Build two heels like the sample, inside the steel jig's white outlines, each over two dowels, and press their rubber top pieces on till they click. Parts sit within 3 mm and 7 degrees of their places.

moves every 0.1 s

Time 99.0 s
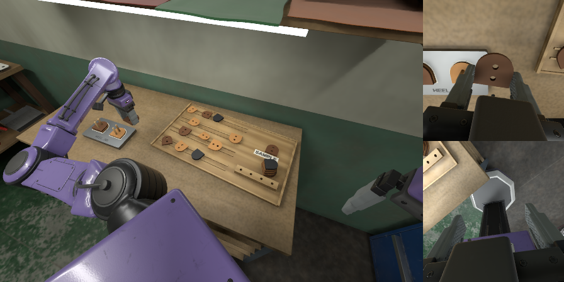C551 R562572263500600500565500424094e572509180 L410629382502600500587499451056e395592301 E550551

L452503510500485501500
L469502507501491501500
L484500503501495501500
L493500501
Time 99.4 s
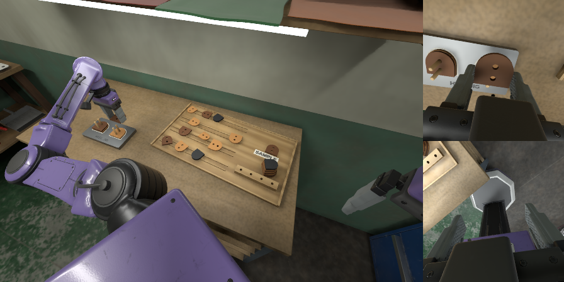C551 R562572263500600500565500424094e572509180 L397630385501600501593499463056e395592302 E550551

hold
hold
hold
hold
L498500494500498500500
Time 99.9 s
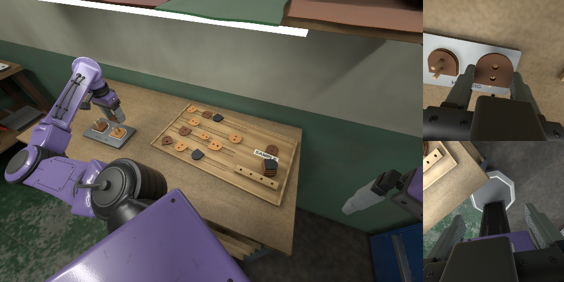C551 R562572263500600500565500424094e572509180 L396630385501600501593500463056e395592302 E550551

L495501488500496500500
L493504481500494500500
L492506479500494500500e496505480
L493508481e498508483
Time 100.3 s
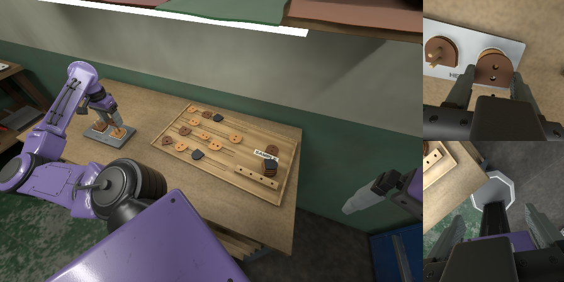C551 R562572263500600500565500424094e572509180 L394632380500600501595500469056e394592298 E550551

L495508487499497500500
L498507493
L499506498
L500504500500500500500
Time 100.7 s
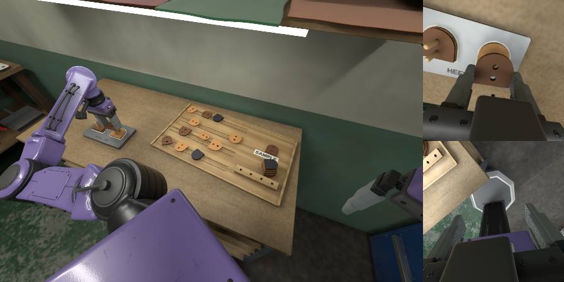C551 R562572263500600500565500424094e572509180 L393634377500600500596500471056e394594294 E550551

L500504500
L500504500
L500504499
L500504499
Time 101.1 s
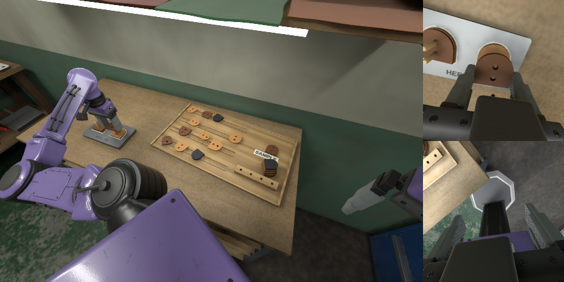C551 R562572263500600500565500424094e572509180 L393636377500600501596500471056e394595294 E550551

L501505499
hold
hold
hold
hold
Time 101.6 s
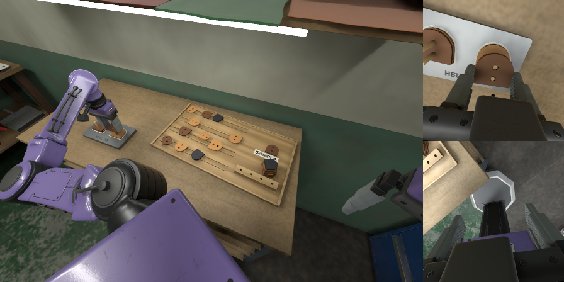C551 R562572263500600500565500424094e572509180 L394637377500600501596500471056e394596294 E550551

L499505500500502500500
L499512500500503500500
L498519499500505500500
L498523499500506500500e505517497
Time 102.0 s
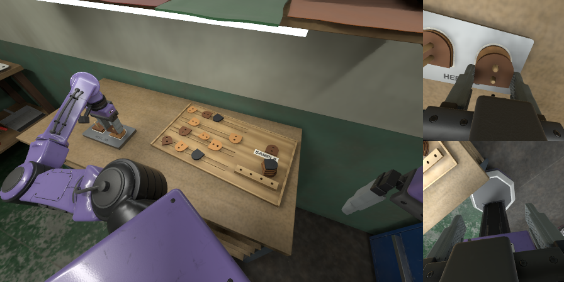C551 R562572263500600500565500424094e572509180 L393640377500600501595500468056e395597294 E550551

L499520499
L500514500501503500514
L500507500500502500512
hold
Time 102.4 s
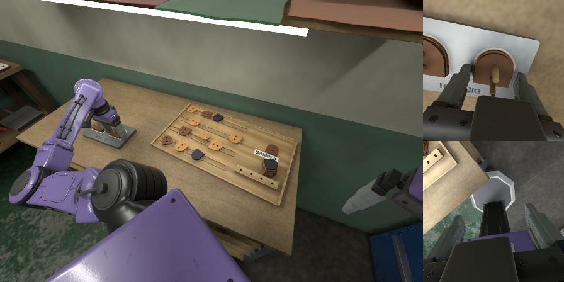C551 R562571263500600500565500424094e572509180 L393645377501600501593500464068e396601293 E550551

L500500500
hold
hold
L500492500
L500482499
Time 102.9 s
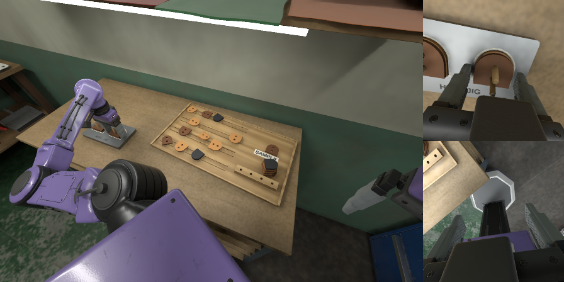C551 R562571263500600500565500424094e572509180 L393645377501600500593500463068e396601294 E550551

L501469500
L505462500500502500506e495482503
L520466499500507500500
L538475497500513500500
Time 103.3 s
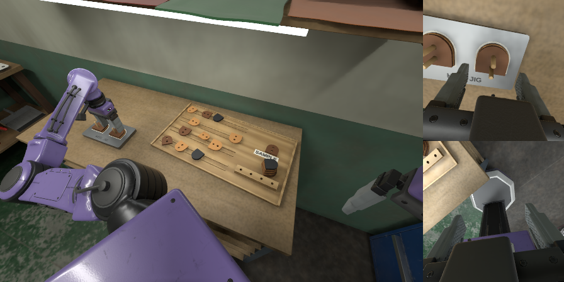C551 R562572263500600500565500424094e572509180 L395634377501600501592500461074e394595294 E550551

L560487493500522500500
L577494489500529500500e500498503
L588499487500536500500e502502508
L592500486500541500500e505504517
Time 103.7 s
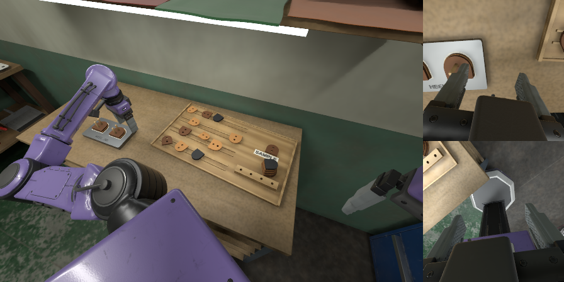C551 R562572263500600500565500424094e572509180 L416631374500600501578501437074e394594295 E550551

L593500487499544500500
L592499486499546500500
L591498487499547499500
L591498486499547499500e517493547
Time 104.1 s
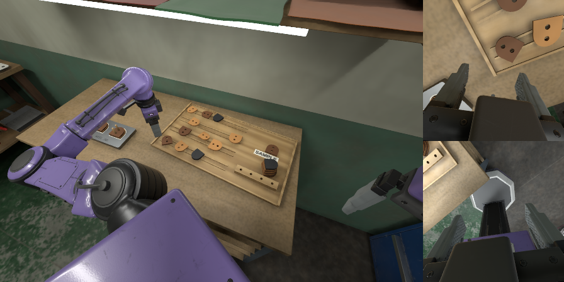C551 R562572263500600500565500424094e572509180 L445631370499600500539501408074e396593304 E550551

L591498487500547499500e522492552
L590499488500545500500e528487557
L590501488500543499500
L588503489500540499500
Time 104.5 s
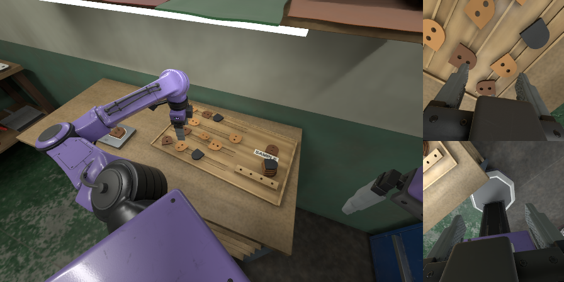C551 R562572263500600500565500424094e572509180 L474631366499600500489500401074e404589322 E550551

L579506489500534499500
L567508491500527499500
L549508493501518499500
L532507496501511499500
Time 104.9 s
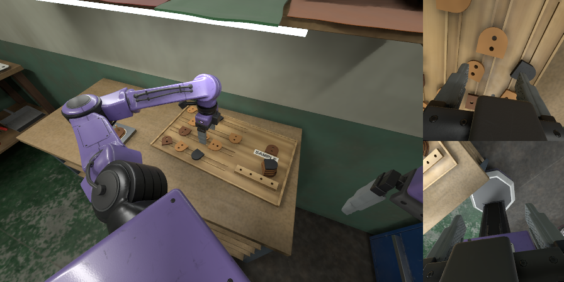C551 R562572263500600500565500424094e572509180 L496633363499600500457499410074e417579338 E550551

L517504498
hold
hold
hold
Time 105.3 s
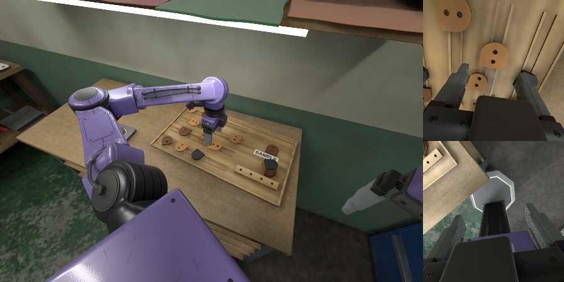C551 R562572263500600500565500424094e572509180 L501634363500600500453500412074e420577340 E550551

L501507500500500499494
L501516500
L501528500500501500500
L501535500
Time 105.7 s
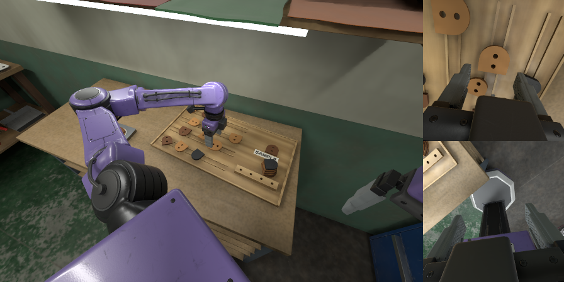C551 R562572263500600500565500424094e572509180 L501639363500600500453500412068e420577340 E550551

L501533500500501500500
L501525500
L500514500
hold
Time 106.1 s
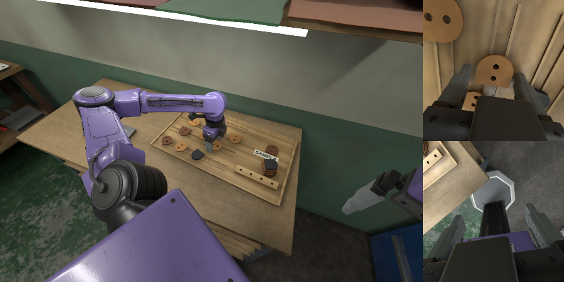C551 R562572263500600500565500424094e572509180 L501647363500600500452500412068e422577341 E550551

hold
L500500499500500500460
L500500499500500500460
L500500500500500500460
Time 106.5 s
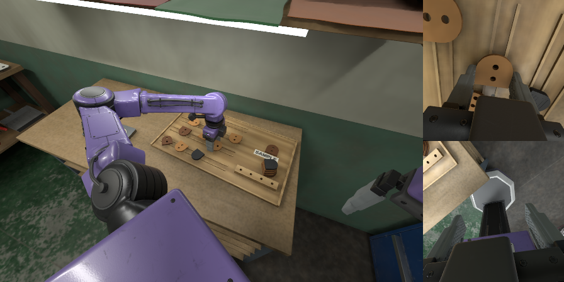C551 R562572263500600500565500424094e572509180 L501648363500600500452500412053e422577341 E550551

L500500500500500500490
L500500500500500500490
L500500500500500500490
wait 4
L500492500
L501482499
L501467499
L499457500
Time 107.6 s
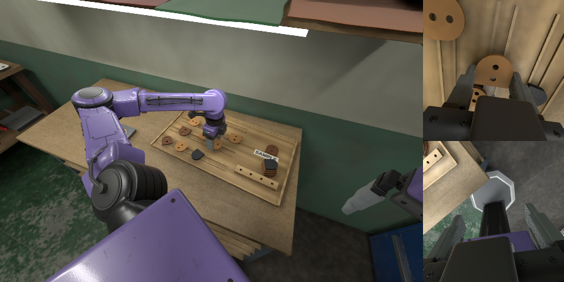C551 R562572263500600500565500424094e572509180 L501643362500600500452500412053e421577340 E550551

L490458502500499500500
L478466504500497500500
L457479507500494500500
L439490511499490501500
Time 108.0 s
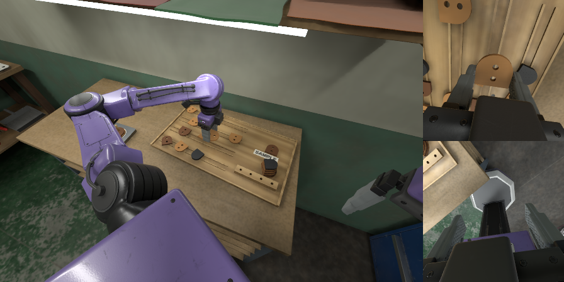C551 R562572263500600500565500424094e572509180 L495631364501600501455501411053e416580336 E550551

L423496514499485501500
L416499515500482501500
L412500514500478501500
L412500514500475502500
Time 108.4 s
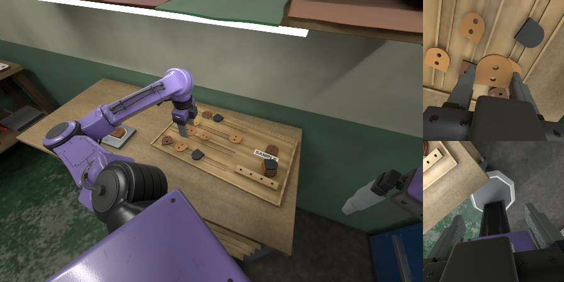C551 R562572263500600500565500424094e573509180 L471630368502600500471501404053e404592320 E550551

L410500515500471502500
L410500516500469502500
L409499516500466501500
L410499516500463501500e491505471
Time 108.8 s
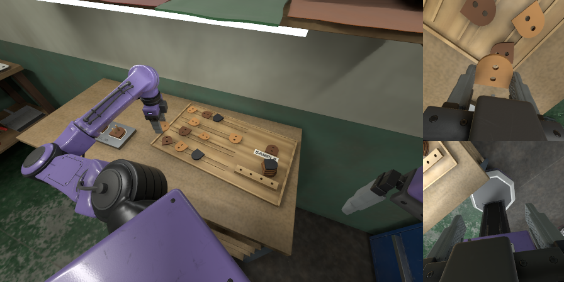C551 R562572263500600500565500424094e572509180 L443630373501600501504501400053e398596305 E550551

L410499516500460501500e493502477
L410501516500459501500e496502485
L412502516500458501500e497499492
L414502516500459501500e499498499
